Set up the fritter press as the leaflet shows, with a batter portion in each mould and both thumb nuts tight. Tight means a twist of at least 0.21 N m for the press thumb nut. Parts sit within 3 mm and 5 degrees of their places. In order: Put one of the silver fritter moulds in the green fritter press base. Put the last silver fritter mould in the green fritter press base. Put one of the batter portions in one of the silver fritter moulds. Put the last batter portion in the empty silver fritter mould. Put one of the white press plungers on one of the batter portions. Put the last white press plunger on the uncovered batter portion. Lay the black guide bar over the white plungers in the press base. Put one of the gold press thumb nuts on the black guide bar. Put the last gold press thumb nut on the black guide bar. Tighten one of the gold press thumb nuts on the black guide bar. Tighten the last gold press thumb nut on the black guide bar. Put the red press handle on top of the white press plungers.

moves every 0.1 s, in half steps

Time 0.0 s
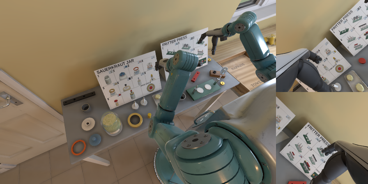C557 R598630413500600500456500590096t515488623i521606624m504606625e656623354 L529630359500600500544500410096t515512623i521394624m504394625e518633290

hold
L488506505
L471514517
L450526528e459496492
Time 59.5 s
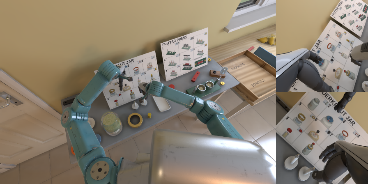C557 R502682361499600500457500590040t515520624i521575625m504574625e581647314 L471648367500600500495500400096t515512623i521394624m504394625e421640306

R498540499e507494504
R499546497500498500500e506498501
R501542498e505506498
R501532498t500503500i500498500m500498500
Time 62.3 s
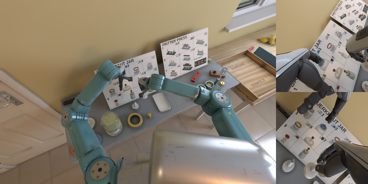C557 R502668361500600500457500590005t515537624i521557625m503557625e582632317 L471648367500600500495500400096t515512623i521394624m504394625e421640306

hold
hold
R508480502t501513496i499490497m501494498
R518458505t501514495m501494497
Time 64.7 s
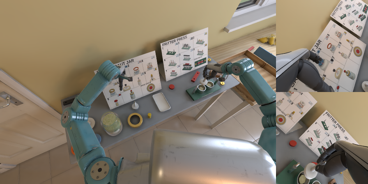C557 R605666383499600505459495591005t515537624i521557625m504557625e642634293 L471648367500600500495500400096t515512623i521394624m504394625e421640306

R526572502503502499500
R507554499
R501528498
hold
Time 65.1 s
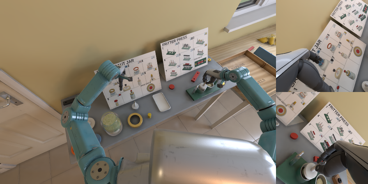C557 R608678383499600506460494591005t515537624i521557625m504557625e643639291 L471648367500600500495500400096t515512623i521394624m504394625e421640306

R500500500
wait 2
R496506500499500502500
R493514501499498502500
R496518500
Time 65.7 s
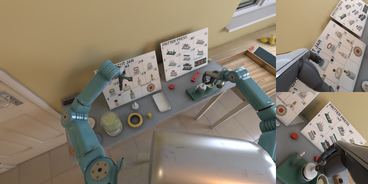C557 R608679383498600506459494591005t515537624i521557625m504557625e642640291 L471648367500600500495500400096t515512623i521394624m504394625e421640306

R498516499
R501516498
R501514498
R502510501
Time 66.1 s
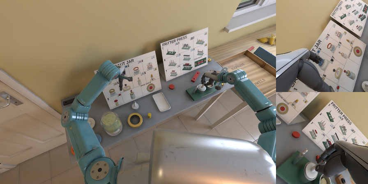C557 R608683383498600506459494591005t515537624i521557625m504557625e642641291 L471648367500600500495500400096t515512623i521394624m504394625e421640306

hold
hold
hold
Rt501507498i500495498m500497499
Rt500499500i500499500m500499500
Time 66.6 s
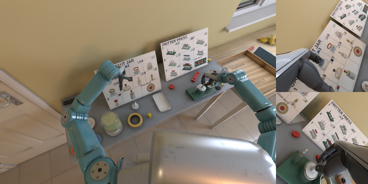C557 R608683383498600506459494591005t515537624i521557625m504557625e642641291 L471648367500600500495500400096t515512623i521394624m504394625e421640306

Ri500501500m500501500
Rt500499500i500502500m500502500
Rt500499500i500503500m500503500
Rt500498500i500503500m500503500
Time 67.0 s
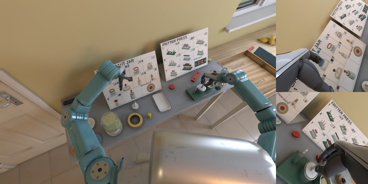C557 R608683383498600506459494591010t515535624i521559626m504559625e642641291 L471648367500600500495500400096t515512623i521394624m504394625e421640306

Rt500491500i500509500m500509500
Rt500488500i500511500m500511500
hold
hold
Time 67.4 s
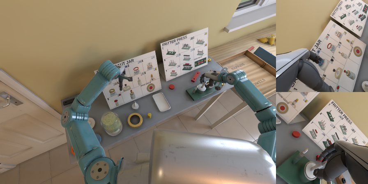C557 R608683383498600506459494591031t515524624i521570626m504570625e642641291 L471648367500600500495500400096t515512623i521394624m504394625e421640306

hold
hold
hold
hold
R498478499 L482506491500498500500t500498501i500502501m500503500
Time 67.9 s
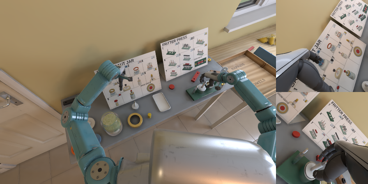C557 R608683383498600506459494591034t515522624i521571626m504571625e642641291 L471648366500600500495500400096t515512623i521394624m504394625e421640306

R496456498t501498500i500503500m500503500 L461514480500494500500t500492501i500508501m500508500
R492442498t500497500 L436522467500492500500t500489501i500511501m500512500
R479442496500498500500t500497500e501474507 L422526460502490501500t500488500i500512500m500512500
R448462487500496500500e497482510 L416530457502488501500t500488500i500511500m500512500
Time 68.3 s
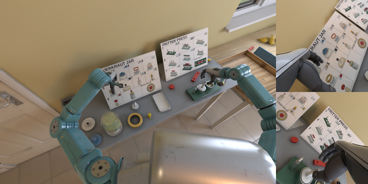C557 R604671382498600506458493591039t515520624i521574626m504574625e642637292 L457653359500600501502501400076t515499624i521408625m504407625e411641296

R415486477498494499500e489496512 L416530454500488500500t500488500i500511500m500512500
R397504474498492499500e481506519 L411530454500488500500t500486500i500512500m500512500
R392508474498492499500e474508525 L408530457500486500500t500487500i500511500m500512500
R392510474497492501500e467510528 L408534464500486500500t500497500i500502500m500501500
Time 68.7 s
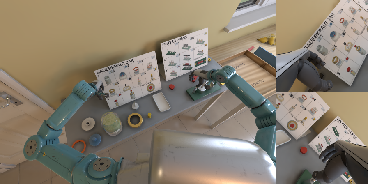C557 R583672377499600505453495588040t515519624i521574626m504574625e639637296 L438659350500600502511502401046t515483624i521422626m504422625e397637275

R393508476497494501500e462508530 L409536476500488500500t501488498i500508499m500504499
R393510476498494499500 L409544489502488501500t500499500i500503500m500503500
R393508476500492500500 L410550501502486501500t500495499i500505499
R391510475498492499500 L413552511502486501500t500486497i500511498m500507499
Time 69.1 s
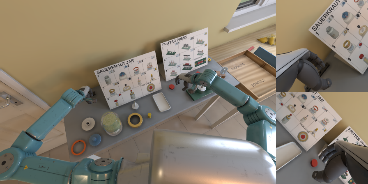C557 R560674371499600504449496586040t515519624i521574626m504574625e630639303 L419669348499600502521502402037t516478624i521427625m504425625e392620258

R392510474498492499500 L417554522503488499500t499501500i500499500m500501500
R390510473498492499500 L417554534503490499500i500496501
R390512473499494502500e434504531 L422554543500490500500
R391512475499494502500 L425554549502490501500t500504501
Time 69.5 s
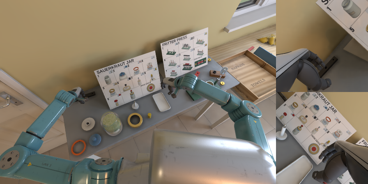C557 R536676366499600503445497583040t515519624i521574626m504574625e616641310 L401681356500600503528503404038t515479624i521426625m504426625e392624259

R395510477498492499500 L428556553502490501500
R394510474498492499500 L430554554502490501500
R392508474500494500500 L434552554502490501500
R393510472500494500500 L443548549501490503500e526552550
